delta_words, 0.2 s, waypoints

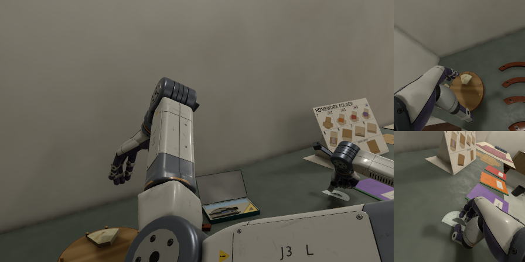R 486 512 981, -19 95 23, 77 0 63, 8, tips 18 31 106, 18 63 108, 6 43 74, -10 40 66, -21 39 60. L -133 280 614, 0 100 0, 87 0 -49, 96, tips 15 12 123, 21 -106 124, 4 -106 125, -13 -107 122, -28 -104 102. Base. Camera 1296, -1 26 97, 100 4 0

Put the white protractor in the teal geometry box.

R right 1 down 11 near 1 tipaway 0 open 1t500500500i499500499m500500500r500500500l500500500 L right 0 B500500500
